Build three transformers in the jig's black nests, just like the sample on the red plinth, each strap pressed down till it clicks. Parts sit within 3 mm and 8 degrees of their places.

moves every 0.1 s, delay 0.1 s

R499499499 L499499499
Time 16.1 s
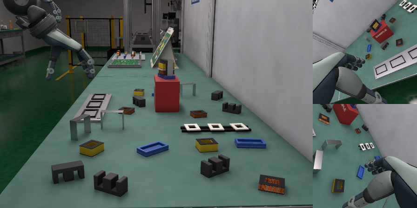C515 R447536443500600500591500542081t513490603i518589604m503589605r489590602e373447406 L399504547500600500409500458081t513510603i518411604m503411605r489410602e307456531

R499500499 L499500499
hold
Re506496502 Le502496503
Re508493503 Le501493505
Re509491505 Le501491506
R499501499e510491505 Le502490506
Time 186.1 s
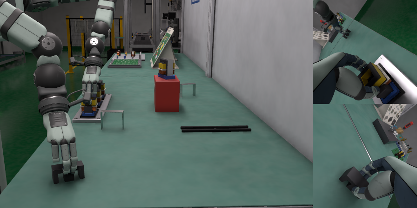C515 R454579406500600500542500409024t512521605i520557606m505557606r492534556e392486428 L442571519500600500495500600042t512488604i520434605m505433605r492465547e453469589

Rt502515496i499494498m500494497r500500498 L499483501500499499500t500509500i500491500m500491500r500501504
R499497501t502524492i499492497m500492496 L501474505500496499500t500510500i500490500m500490500r500502505
R499493501t502525491i498490496m499490495r500500497 L508473520500491500500t501510500i500489500m500490500r500501505
R499489502500499500500t502525491i498488496m499488495 L515478536500485500500t501511500i500489500m500489500r500500504
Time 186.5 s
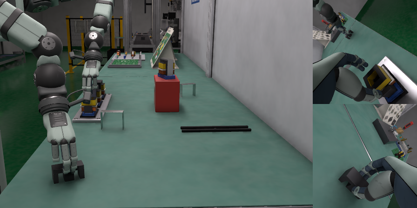C515 R454579406500600500542500409022t513521605i520556606m506556606r492534554e392486428 L442564520500600500492500600059t512496605i520424606m506424605r492466550e451464592

R497484513500497500500t502523492i498487496r500500498 L519487551500480500500t500511499m500489500r500500503
R495481526500494500500r500500498e496487495 L521494557500478500500t500508499i500494499r500500502e461513564
R495482535500491500500r500500498 L519498553500479500500
R495487538500490500500 L517499545501481500500e467508536
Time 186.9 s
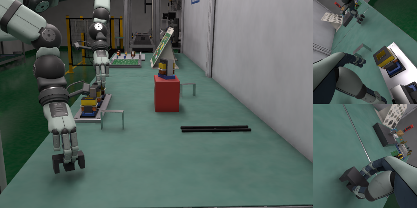C515 R453573411500600500546500411021t513522604i520556605m505556605r492534552e390481427 L450558538500600500467500594081t512509604i520413605m506411606r492466555e437464616

R495489542500489500500r500500498 L518499541501481500500e480483512
R495487550500486500500 L525500547501477500500e491461493
R495484559501482500500 L531500553501473500500e499456482
R493483564500480500500r500501498 L537500554501471500500e507464475
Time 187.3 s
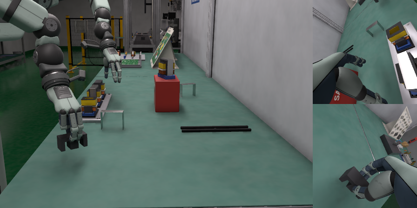C515 R451568430500600500561500420021t513522604i520556605m505556605r492534549e391476428 L458558557500600499440500580081t513510603i520412605m506410606r492466555e427459624

R492484565500480500500 L542499550501471499500e515474470
R492485565500479500500 L547499545500470499500e516486474
R492486564501479500500 L551498538500471499500e513498484
R492486562500479500500r500501499 L553498532500471500500e512507491
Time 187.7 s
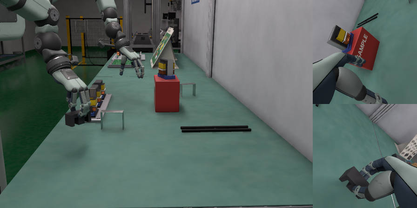C515 R449562457500600499581500442021t513522604i520556605m505556605r492535548e395470435 L476558578500600500413500549081t513510603i520412605m506410606r492466555e431448614

R491486562500479500500 L555498527500471500500e515511490
R491486562500479500500 L557498523501472500500
R491486562501479500500 L559498519501472499500
R492486563501481500500 L559498517500474499500
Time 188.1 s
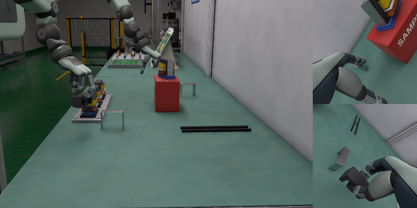C515 R445556483500600499595499469021t513522604i520556605m505556605r492536547e400466445 L500558591499600500400499509081t513510603i520412605m506410606r492466555e437451609

R493486563500482500500 L558500517500475499500
R494491560500484501500 L555504517501478500500
R495499551500487500500e508506530 L547509514501481500500
R495511535500491500500e507514521 L534515508500485499500
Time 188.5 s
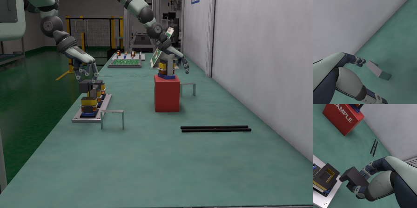C515 R443552509500600499600500495021t513522604i520556605m505556605r492536547e404463460 L525559599499600500403499474081t513510603i520412605m506410606r492466555e448462597

R496519519501494500500 L520520504500489499500
R497517506501497500500 L508518502
R497510501 L501512500
R498504499 L498505500
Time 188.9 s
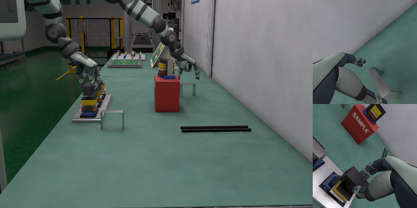C515 R442558520500600500600500505021t513522604i520556605m505556605r492536547e406469467 L536566601499600500409499458081t513510603i520412605m506410606r492466555e454476588

hold
hold
hold
hold
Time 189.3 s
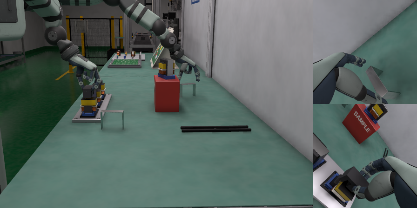C515 R442560520500600500600500505021t513522604i520556605m505556605r492536547e407470467 L536568602500600500409500459081t513510603i520412605m506410606r492466555e454478588

hold
R498498499 L497498499
L497497499
R498499499
hold
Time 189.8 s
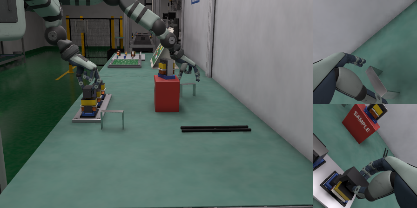C515 R442559519500600500600500505021t513522604i520556605m505556605r492536547e407470466 L536568601500600500409500459081t513510603i520412605m506410606r492466555e454478588

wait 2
R499499499
R499501499500499499500
R499503499
R499504499500499499500
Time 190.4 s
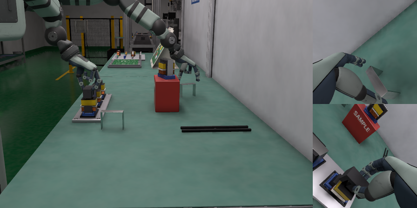C515 R442560519500600500600500505021t513522604i520556605m505556605r492536547e407470466 L536568601500600500409500459081t513510603i520412605m506410606r492466555e454478588

R499504500t501523492r500501500
R499504500
R498504500
R498504499
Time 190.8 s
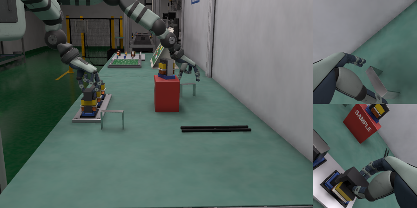C515 R442562519501600500600499506021t512522604i519556605m505556605r492536547e407471466 L536568601500600500409500459081t513510603i520412605m506410606r492466555e454478588

R498505499
R498505499
R498505500
R499504500
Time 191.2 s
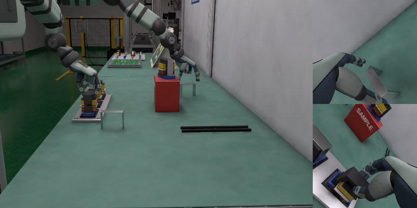C515 R442565519501600500600499506021t512522604i519556605m505556605r492536547e407473467 L536568601500600500409500459081t513510603i520412605m506410606r492466555e454478588

R499503500
hold
hold
Rt502522493i499488497 L497500499t500498501i500501500
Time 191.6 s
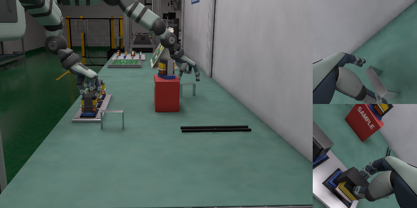C515 R442566519501600500600499506021t512522604i519556605m505556605r492536547e407474467 L536568601500600500409500459081t513510603i520412605m506410606r492466555e454478588

Rt501511498i500494499m500494498 L497506499t500492502i500504501m500504500
R498498499t500499500i499500500m500499500 L497512499t500488501i500507500m500507499
Ri500501500m500501500 L497512499t500489501i500507500m500510500
L498508499t500492500i500507499m500511500
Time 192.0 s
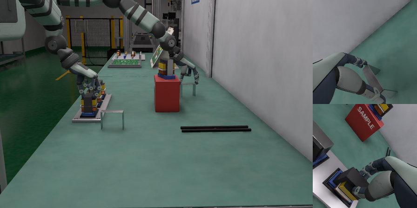C515 R442566519501600500600499506024t512520605i520556606m505556606r492536547e407474467 L535572601500600500409500459073t512503605i520419606m505416605r492466555e454480587

Rt500500499i500501500m500501500 L498504499t500504499i500497499m500501500
R499497499i500502500m500502500 Lt500498501i500501501m500502500r500500499
R500496499t500496500i499506500m500506500r500500501 Lt501487503i500506502m500505500r500500498
R499494499500500501500t501492500i500508499m500508499r500499504 Lt501475501i500514501m500514499r500500497
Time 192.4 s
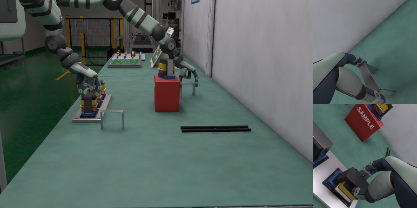C515 R442566519501600500600499506027t512519604i520558606m505559606r492536547e407474467 L535574601500600500409500459071t512503605i520420606m506420605r492466555e455483587

R500486497t501488500i500510499m500510499r500497505 L498497499t501476500
R502478495500501500500t501489500i501510500m500510500r500498506 L498496500i499513500r500500498
R506478489t500490500i500511500m500511500 L498492500t500480500m499513499r500500498
R510484484500501500500t500491500i500511500m500511500r500500503e496493484 L495488499m499513499r500500498
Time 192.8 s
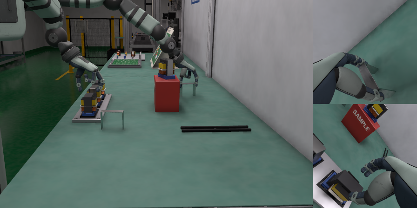C515 R443559517500600500600500506051t513507604i520570605m505571605r492534553e406470465 L535573601500600500409500459065t513499606i520422606m506421605r492466552e455482587

R514490479500502500500t500490500i500511500m500511500r500500502 L485483497500505500500r500500498
R515494477t500489500i500508501m500511500 L474480495500512500500
R516497478500501500500t500490499i500509499m500510500 L460479493500520500500t501479500r500499498
R516499480500501500500i500506499 L449480490500525500500
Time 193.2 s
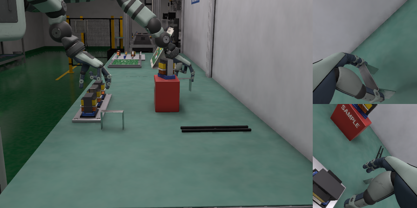C515 R450556509500600500600500504078t512494604i520584606m505584606r492534555e405467458 L528566599500600500405500469066t512500605i519422606m505422605r492466550e452472592

R515500479500502500500 L442481490500529500500
R515501478500502500500 L441483490500532500500
R516503478500502500500t500499500 L443484489500533501500r500499499
R517505477 L446485489500532501500
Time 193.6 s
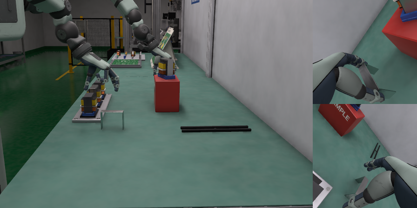C515 R457556500500600500600500501081t512490603i520588605m505589605r492534555e403467453 L505559595501600500401501512066t512500605i519422606m505422605r492465548e440456607

R516507477500501499500 L448485490500532500500
R515510478500502499500 L448485490500533500500e486478499
R511516483 L448485490500533501500e494477487
R508520488500501500500 L448485491500533501500e498479482
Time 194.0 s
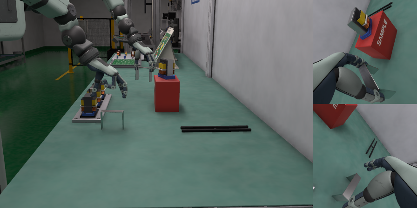C515 R464560491500600500600500499081t512489603i520588605m505589605r492534555e402470449 L484553591501600500416501555066t513500605i519422606m505422605r492464547e431445612

R504518493 L447485491500533501500e501482478
R500513497 L446485492500533501500e501484480
R499507499 L444484491500534501500e498484482
L444485490500533500500e502486476
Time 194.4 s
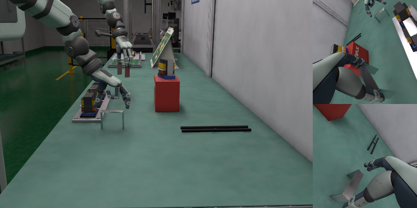C515 R466567489500600500600500498081t512489603i520588605m505589605r492534555e403475449 L462547587500600500450500586066t513500605i519422606m505422605r492464547e430437604

R498499500 L445489491500529500500e506491475
L450496492500525501500
L465508494500519501500t500478500m500512499r500499499
L479517497500513501500
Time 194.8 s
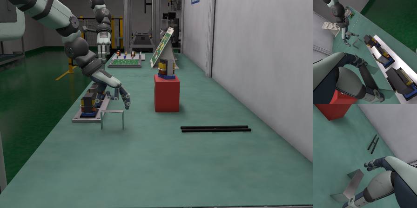C515 R466567489500600500600500498081t512489603i520588605m505589605r492534555e403475449 L441544582501600500487500599066t513500605i519422606m505422605r492464547e431432596

L490516498500507501500
L496511499
hold
L498501499
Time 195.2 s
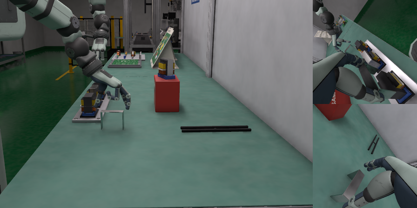C515 R466568489500600500600500498081t512489603i520588605m505589605r492534555e403476449 L438550582500600499495501600066t512500605i519422606m505422605r492463547e435437597

hold
hold
hold
hold
L499499501
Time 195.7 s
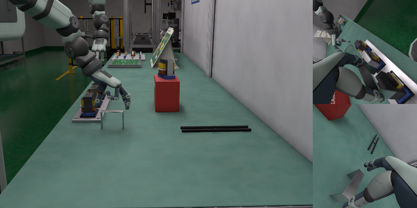C515 R466567489500600500600500498081t512489603i520588605m505589605r492534555e403476449 L438551582500600500495500600066t512500605i519422606m505422605r492463547e435438597

R499499500 L499500501
L499500500
hold
hold
L499500499501500499500
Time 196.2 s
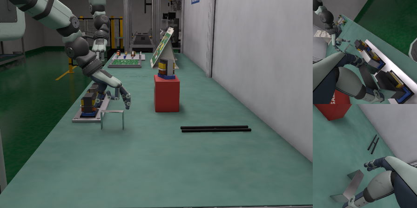C515 R466567489500600500600500498081t512489603i520588605m505589605r492534555e403476449 L438551582500600500495500600066t512500605i519422606m505422605r492463547e435438597

L499501499501501498500
L498503499500501498500
L498504499
L499505500500500499500
